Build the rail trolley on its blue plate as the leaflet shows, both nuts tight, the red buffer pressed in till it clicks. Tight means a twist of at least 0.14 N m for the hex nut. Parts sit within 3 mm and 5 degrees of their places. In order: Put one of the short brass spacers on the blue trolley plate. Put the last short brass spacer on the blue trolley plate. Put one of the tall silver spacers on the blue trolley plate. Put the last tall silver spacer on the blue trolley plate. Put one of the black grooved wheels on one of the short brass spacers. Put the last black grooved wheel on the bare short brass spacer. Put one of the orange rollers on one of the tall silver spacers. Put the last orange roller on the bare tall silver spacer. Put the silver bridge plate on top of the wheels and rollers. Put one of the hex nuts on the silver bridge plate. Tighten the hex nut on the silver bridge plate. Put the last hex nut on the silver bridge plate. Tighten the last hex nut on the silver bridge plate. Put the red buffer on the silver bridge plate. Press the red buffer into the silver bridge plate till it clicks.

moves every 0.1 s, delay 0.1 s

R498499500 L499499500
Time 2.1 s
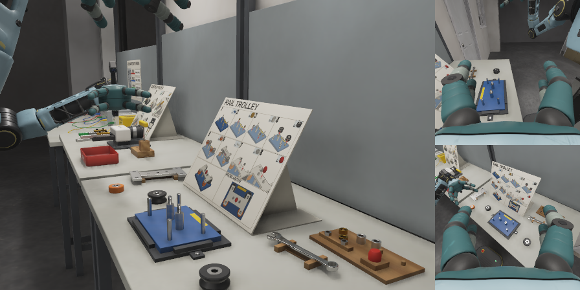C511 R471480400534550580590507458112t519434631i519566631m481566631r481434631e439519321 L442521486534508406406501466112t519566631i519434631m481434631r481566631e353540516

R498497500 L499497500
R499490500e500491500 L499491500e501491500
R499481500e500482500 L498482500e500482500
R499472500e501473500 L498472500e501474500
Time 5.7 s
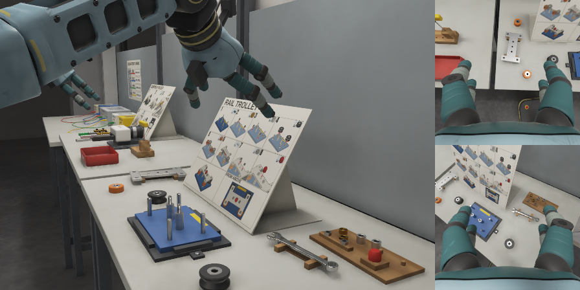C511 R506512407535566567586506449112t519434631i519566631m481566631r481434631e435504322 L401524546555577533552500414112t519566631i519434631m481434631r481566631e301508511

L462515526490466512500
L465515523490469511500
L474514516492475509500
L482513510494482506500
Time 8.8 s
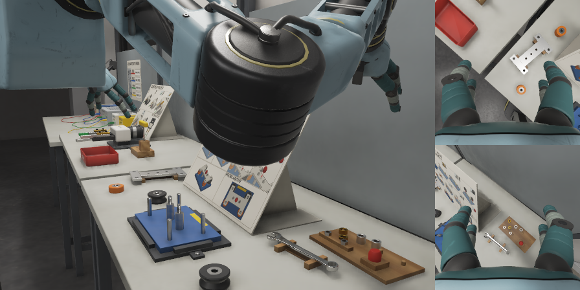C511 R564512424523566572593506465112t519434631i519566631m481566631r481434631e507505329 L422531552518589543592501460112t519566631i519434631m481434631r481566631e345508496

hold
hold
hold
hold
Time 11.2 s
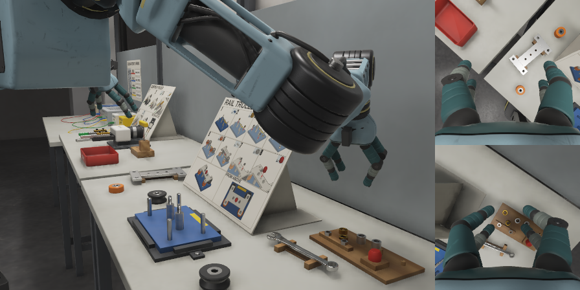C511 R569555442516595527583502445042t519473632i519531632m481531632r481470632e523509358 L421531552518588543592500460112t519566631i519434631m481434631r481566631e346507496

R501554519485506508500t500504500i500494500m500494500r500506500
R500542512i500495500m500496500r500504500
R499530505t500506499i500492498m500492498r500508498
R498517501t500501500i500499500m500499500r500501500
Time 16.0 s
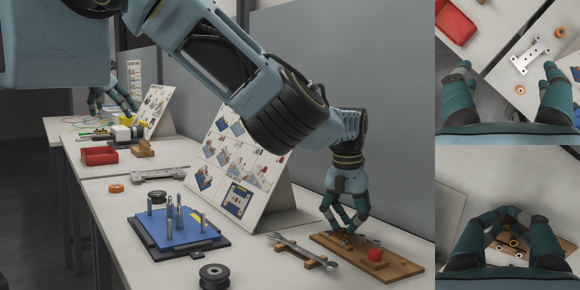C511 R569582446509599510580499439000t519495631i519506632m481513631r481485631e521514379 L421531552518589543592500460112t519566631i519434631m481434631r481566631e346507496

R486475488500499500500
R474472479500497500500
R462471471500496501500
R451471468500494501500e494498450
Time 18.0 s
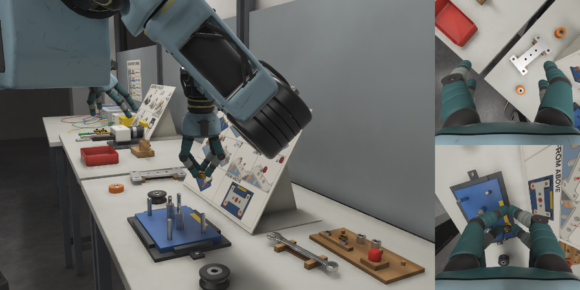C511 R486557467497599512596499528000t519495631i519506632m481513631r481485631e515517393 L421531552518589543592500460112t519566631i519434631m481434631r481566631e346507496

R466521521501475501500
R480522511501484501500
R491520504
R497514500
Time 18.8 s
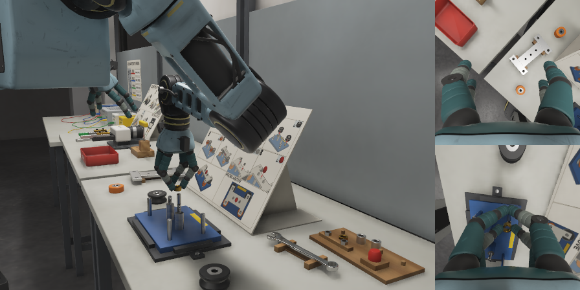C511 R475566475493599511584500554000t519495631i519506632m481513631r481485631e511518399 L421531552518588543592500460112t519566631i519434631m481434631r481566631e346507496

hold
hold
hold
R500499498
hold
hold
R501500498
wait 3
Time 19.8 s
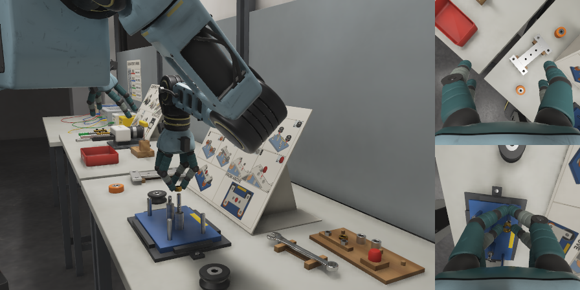C511 R475566474493599511584500554000t519495631i519506632m481513631r481485631e511518399 L421531552518589543592500460112t519566631i519434631m481434631r481566631e346507496

R500500499
R500501500
R500503501
R500504502
R500505501
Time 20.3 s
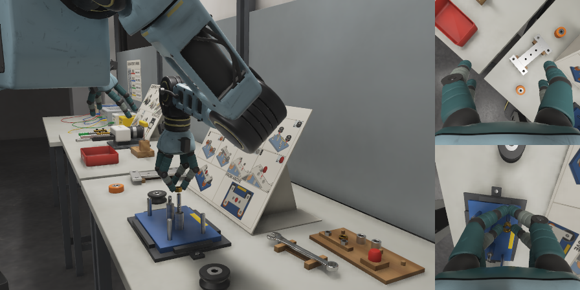C511 R475567475493599511584500554000t519495631i519506632m481513631r481485631e511518399 L421531552518589543592500460112t519566631i519434631m481434631r481566631e346507496

R500506500
R499506500
R500506499
R500506499
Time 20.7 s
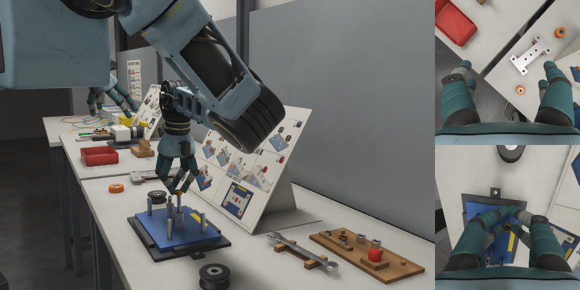C511 R475569475493599511584500554000t519495631i519506632m481513631r481485631e510518399 L421531552518589543592500460112t519566631i519434631m481434631r481566631e346507496

R500506498
R499506498e496504498
R499506498
R499506498
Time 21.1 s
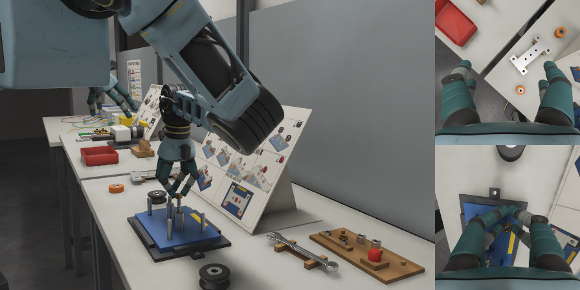C511 R475571475493599511584500554000t519495631i519506632m481513631r481485631e510519399 L421531552518589543592500460112t519566631i519434631m481434631r481566631e346507496

R499506499
R499506498
R500507498
R500507498
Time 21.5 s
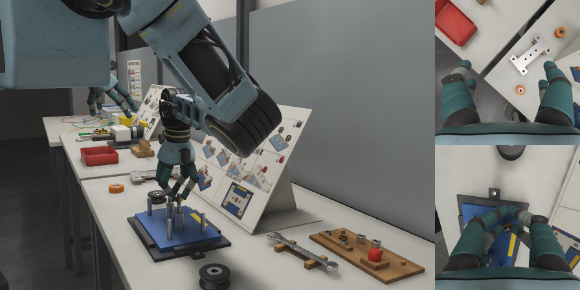C511 R475574475493599511584500554000t519495631i519506632m481514631r481485631e509520399 L421531552518589543592500460112t519566631i519434631m481434631r481566631e346507496

R500507498
R499506498
R500506498
R500507498
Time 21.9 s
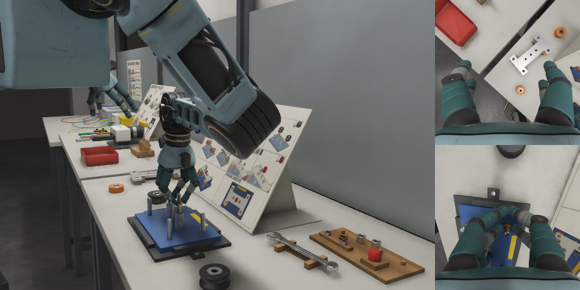C511 R475576475493599511584500554000t519495631i519506632m481514631r481485631e508520398 L421531552518589543592500460112t519566631i519434631m481434631r481566631e346507496

R500507498
R499506499
R499505499
R500504499
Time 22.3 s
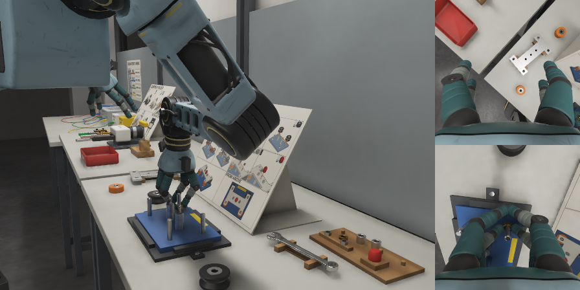C511 R475578475493599511584500554000t519495631i519506632m481514631r481485631e508521398 L421531552518589543592500460112t519566631i519434631m481434631r481566631e346507496

R500503499
hold
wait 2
Rt500503498i500492496m500492498r500506498
Rt500494499i500503498m500499499r500501499
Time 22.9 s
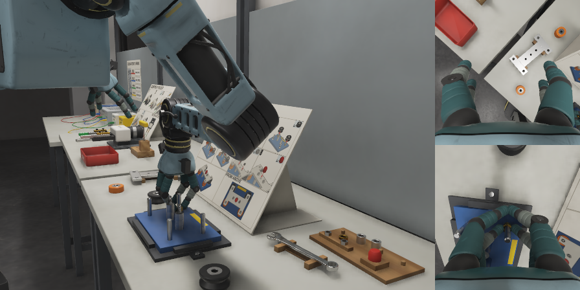C511 R475579475493599511584500554000t519495631i519506632m481514631r481485631e508521398 L421531552518589543592500460112t519566631i519434631m481434631r481566631e346507496

Rt500487500i500512499m500505500r500496500
Rt500487500i500514499m500507500r500495500
Ri500511500m500507500r500495500
Rm500506501r500495501
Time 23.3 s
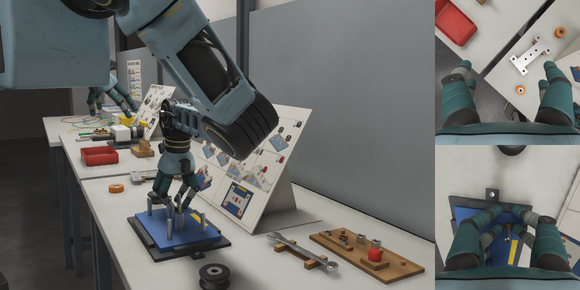C511 R475579475493599511584500554018t519483631i519516631m481517630r481482630e508521398 L421531552518589543592500460112t519566631i519434631m481434631r481566631e346507496

Rm500505501
Rr500497501
R500495498
R500489498
R500476498m500501500r500499500
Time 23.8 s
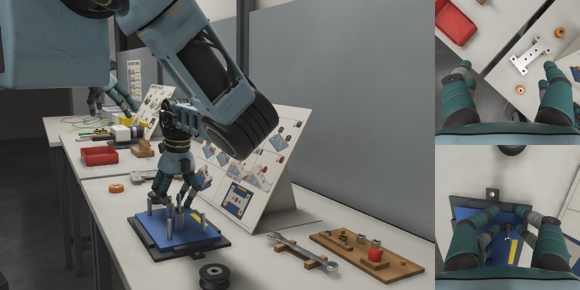C511 R475578475493599511584500554024t519480631i519520631m481522631r481478631e508521398 L421531552518589543592500460112t519566631i519434631m481434631r481566631e346507496

R500465498m500498500r500501500
R503463495500503499500r500502500e507494501
R509468490499507499500e507496496
R523476479498515499500e511498483
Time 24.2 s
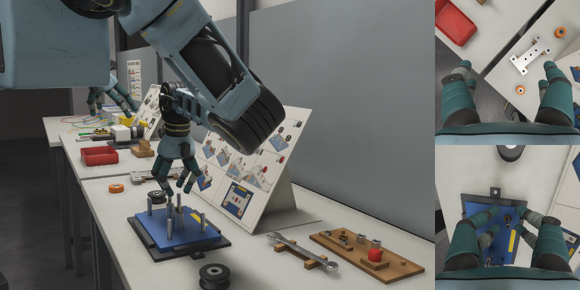C511 R476567474494599512586499551024t519480631i519520631m481521631r481479631e511519398 L421531552518589543592500460112t519566631i519434631m481434631r481566631e346507496

R537482467496522499500e517498470
R547487457495528499500e519498460
R551491452494531498500e518497455
R552494449494532498500e516495452
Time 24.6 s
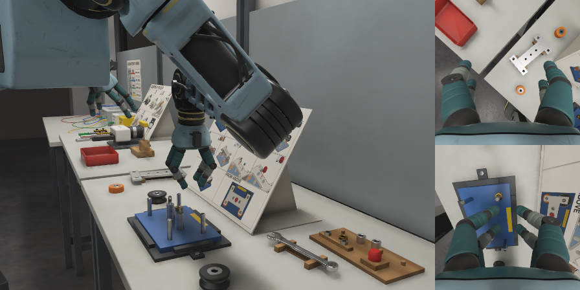C511 R489562462497600509597500526024t519480631i519520631m481520631r481480631e516518386 L421531552518589543592500460112t519566631i519434631m481434631r481566631e346507496

R551496449494532499500
R551497448494533499500
R552497449494534500500
R554499450494534500500
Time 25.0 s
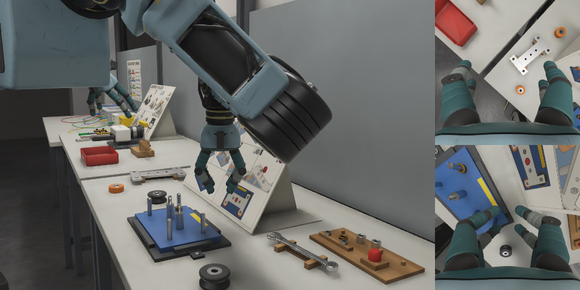C511 R504561448500600504600500494024t519480631i519520631m481520631r481480631e520516373 L421531552518589543592500460112t519566631i519434631m481434631r481566631e346507496

R558501454494535501500
R562505460494535502500e504485467
R566508466494535502500
R568510477494536503500
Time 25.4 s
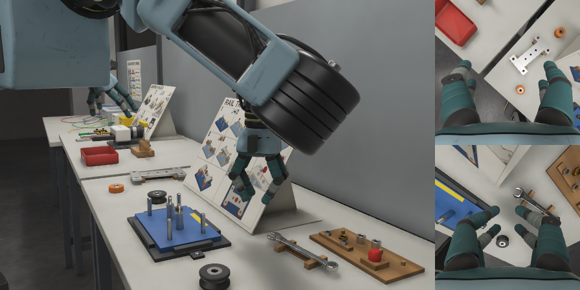C511 R523561433498600498589501455024t519480631i519520631m481520631r481480631e523510359 L421531552518588543592500460112t519566631i519434631m481434631r481566631e346507496

R569512487495536503500
R569514498496536503500
R568517506496536503500
R557519510497532503500
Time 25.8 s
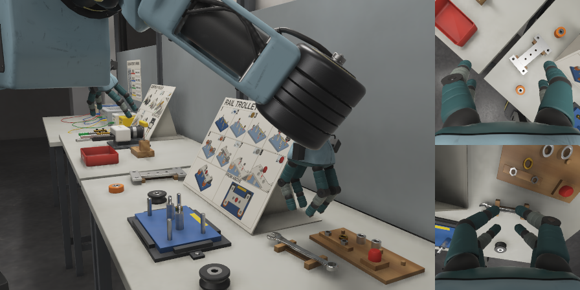C511 R545566428492599494564501423024t519480631i519520631m481520631r481480631e524508359 L421531552518588543592500460112t519566631i519434631m481434631r481566631e346507496

R544520510498526502500
R526521506499516501500
R512520503
R503515500500503499500
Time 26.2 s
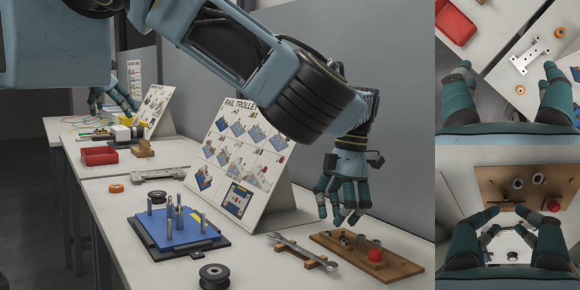C511 R560572431486599494540500408024t519480631i519520631m481520631r481480631e525509370 L421531552518588543592500460112t519566631i519434631m481434631r481566631e346507496

hold
hold
hold
hold
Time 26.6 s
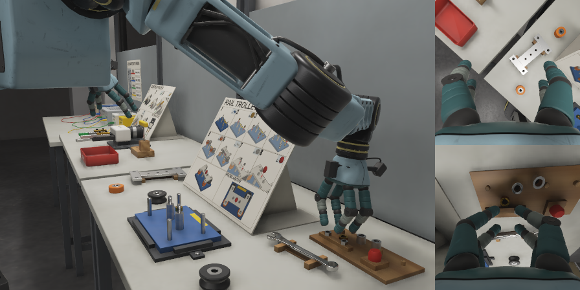C511 R560575431487599494538500408024t519480631i519520631m481520631r481480631e525510372 L421531552518588543592500460112t519566631i519434631m481434631r481566631e346507496

hold
hold
hold
R499499500
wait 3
R498504500
R497508501
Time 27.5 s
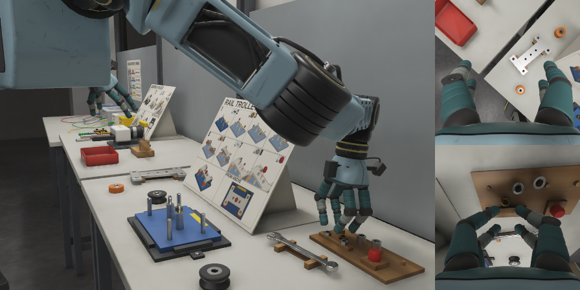C511 R560575432487599494538500408024t519480631i519520631m481520631r481480631e525510372 L421531552518589543592500460112t519566631i519434631m481434631r481566631e346507496

R497514502
R498518502
R499517502
R500513500
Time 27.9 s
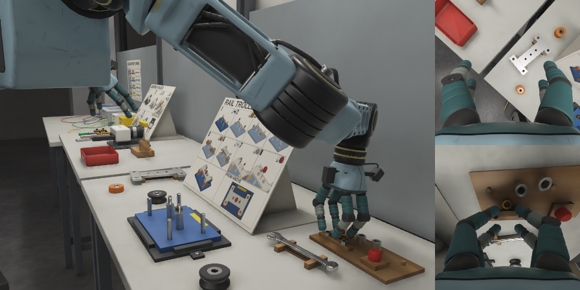C511 R559579432486599494538500408024t519480631i519520631m481520631r481480631e524511373 L421531552518588543592500460112t519566631i519434631m481434631r481566631e346507496

R500507500
hold
hold
Rt500499501
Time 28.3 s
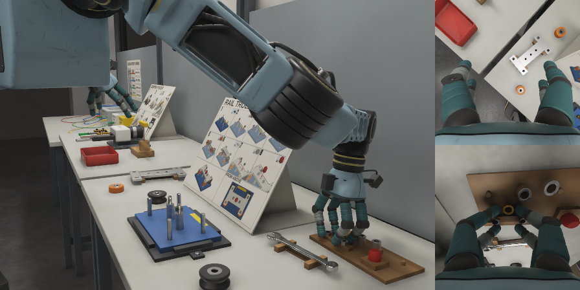C511 R559582433487599495538500408024t519481631i519520631m481520631r481480631e524512375 L421531552518588543592500460112t519566631i519434631m481434631r481566631e346507496

Ri500500501
hold
R500502498t500504501i500496501m500495500r500505500
R500502497t500505500i500495500
Rt500506500i500494500m500495500r500506500
R500503496t500507500i500494500m500495500r500506500
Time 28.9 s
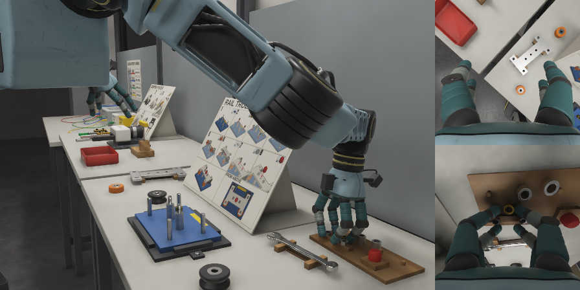C511 R559582433487599495538500408020t518482632i519519632m481517631r481483631e524512374 L421531552518588543592500460112t519566631i519434631m481434631r481566631e346507496

Rt500506500i500494500m500495500r500506500
Rt500500499i500499500m500495500r500506500
Rt500500499i500499499m500495500r500506500
Rm500495500r500506500
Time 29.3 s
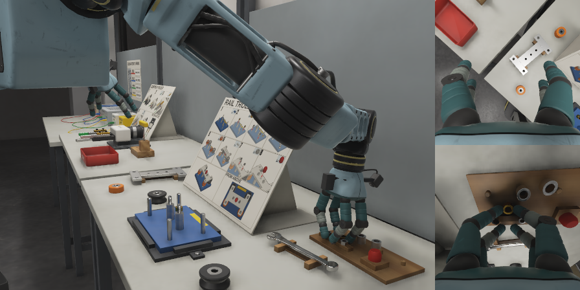C511 R559582432487599495538500408015t518486632i519517632m481512631r481490631e524511374 L421531552518588543592500460112t519566631i519434631m481434631r481566631e346507496

Rm500495500
Ri500499500m500499500r500501500
Rt500504499i500493498m500495497r500505497
Rt500507497i500489496m500491495r500510494
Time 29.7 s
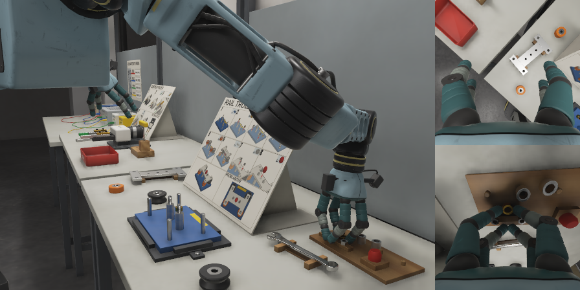C511 R559582432487599495538500408015t518485631i519517631m481508632r481494632e524512374 L421531552518588543592500460112t519566631i519434631m481434631r481566631e346507496

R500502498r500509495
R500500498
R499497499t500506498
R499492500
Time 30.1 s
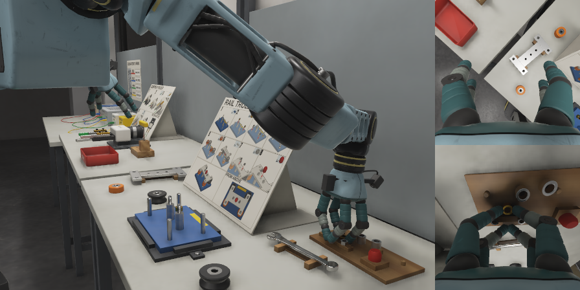C511 R559582432487599495538500408013t518486630i519515630m481507630r481495630e524512374 L421531552518588543592500460112t519566631i519434631m481434631r481566631e346507496

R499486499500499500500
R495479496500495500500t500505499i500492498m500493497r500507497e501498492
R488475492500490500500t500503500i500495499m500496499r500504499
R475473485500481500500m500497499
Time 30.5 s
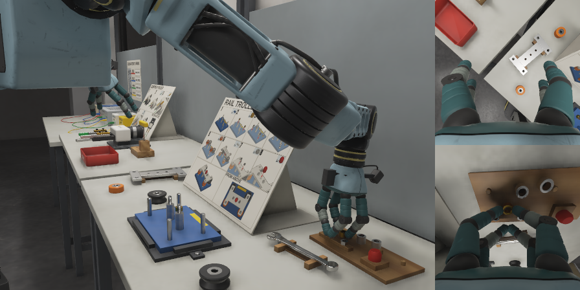C511 R559579432487599494540500408013t518486630i519515631m481507630r481495630e524511372 L421531552518589543592500460112t519566631i519434631m481434631r481566631e346507496

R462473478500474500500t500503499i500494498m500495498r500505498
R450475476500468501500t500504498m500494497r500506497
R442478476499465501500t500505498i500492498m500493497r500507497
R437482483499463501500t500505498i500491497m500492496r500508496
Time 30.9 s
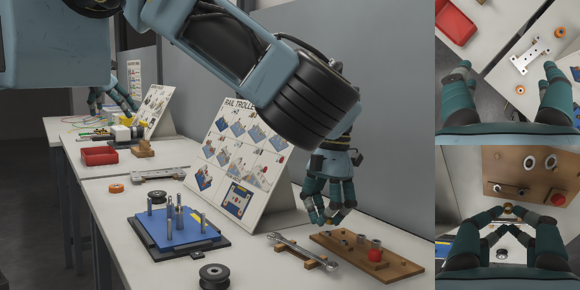C511 R547569426491599491565499424013t518486631i519515631m481507631r481495631e524508358 L421531552518589543592500460112t519566631i519434631m481434631r481566631e346507496

R435485490499463501500t500506498i500490496m500491496r500509496
R433487499499463502500
R432488506499463502500
R432490512499463502500
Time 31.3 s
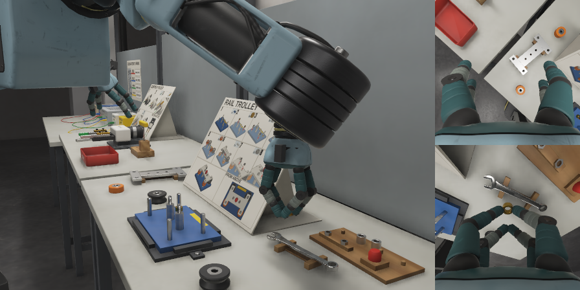C511 R529564423495599488588499453012t518487631i519515631m481507630r481495631e523507354 L421531552518589543592500460112t519566631i519434631m481434631r481566631e346507496

R434491517500463501500
R436492521500464501500e503509537
R440495521500466501500e508501543
R452501517500472501500e509496540
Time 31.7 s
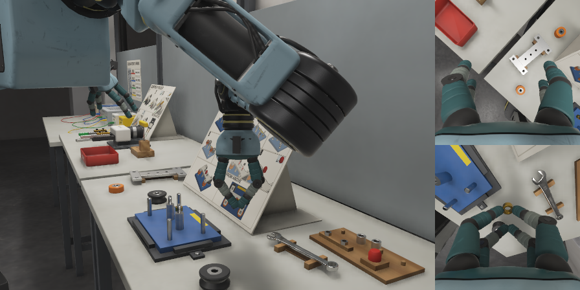C511 R505561429501599486600499498012t518487631i519515631m481507630r481495631e523511365 L421531552518588543592500460112t519566631i519434631m481434631r481566631e346507496

R466508512500479501500e504498530
R481513506500488501500
R491514502
R497511499
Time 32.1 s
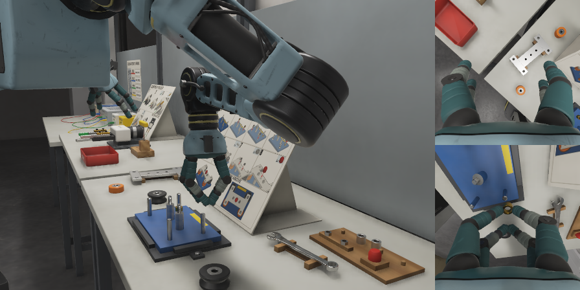C511 R494563434504599486598499521012t518487631i519515631m481507630r481495631e524511373 L421531552518589543592500460112t519566631i519434631m481434631r481566631e346508496

Rt500504499i500494498m500495498r500505498
Rt500502499i500496498m500497498r500503498
R500500499
Rt500503499r500504498
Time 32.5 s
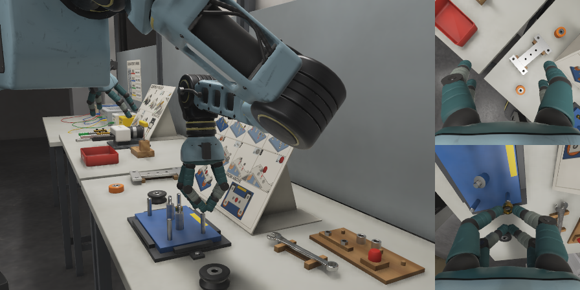C511 R493566434503599486598500522013t518486631i519515631m481507631r481495631e524511372 L421531552518589543592500460112t519566631i519434631m481434631r481566631e346508496

Ri500495499m500496499
R500501499
R500503500
R499505500
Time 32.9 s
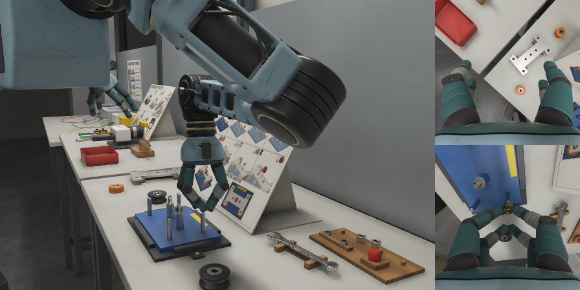C511 R493566434503599486598500522013t518486631i519515631m481508631r481495630e524511372 L421531552518589543592500460112t519566631i519434631m481434631r481566631e346508496

R499506501
R500506500
R500507500
R500506500
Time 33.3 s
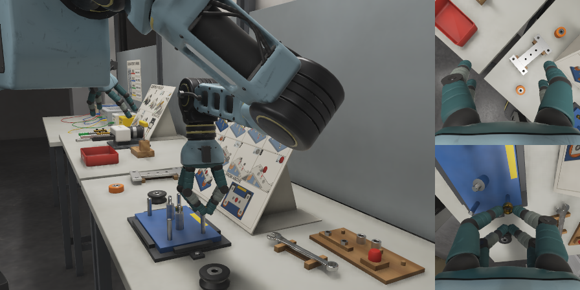C511 R493568435503599486598500522013t518486631i519515631m481508631r481495630e524512373 L421531552518589543592500460112t519566631i519434631m481434631r481566631e346508496

R499506500
R499506499
R499507499
R499507499
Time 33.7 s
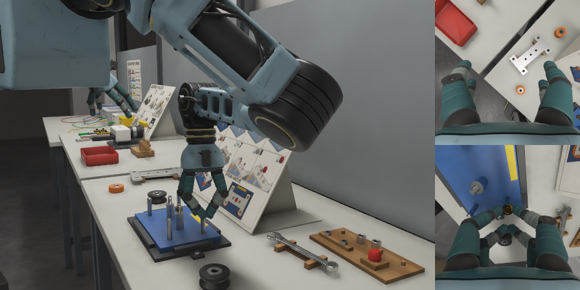C511 R493570435503599486598500522013t518486631i519515631m481508631r481495630e523512373 L421531552518589543592500460112t519566631i519434631m481434631r481566631e346508496

R500507499
R500507499
R499507499
R499506499
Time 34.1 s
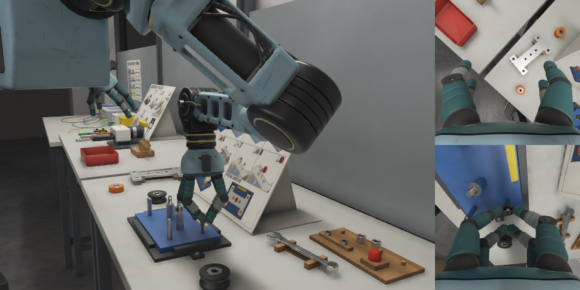C511 R493572435503599486598500522013t518486631i519515631m481508631r481495630e523513373 L421531552518589543592500460112t519566631i519434631m481434631r481566631e346508496

R500506499
R500506499
R500507499
R499507499
